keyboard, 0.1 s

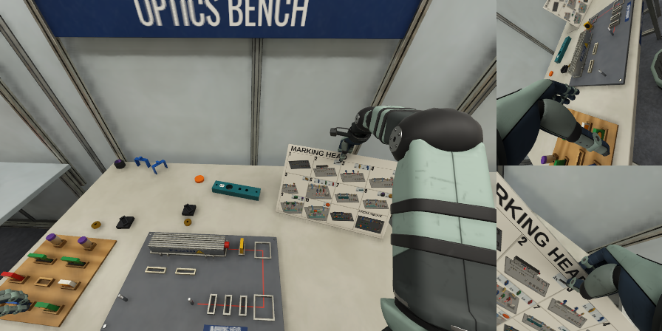R 357 425 543, -6 98 -19, 30 20 93, 0, tips 13 33 103, 20 42 105, 5 42 105, -8 36 47. L -524 489 64, 0 100 0, -66 0 -75, 81, tips 13 10 103, 18 -89 104, 3 -89 105, -11 -90 102. Base. Head -13 40. Camera 670, 0 65 76, 100 0 0

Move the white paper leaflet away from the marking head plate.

-
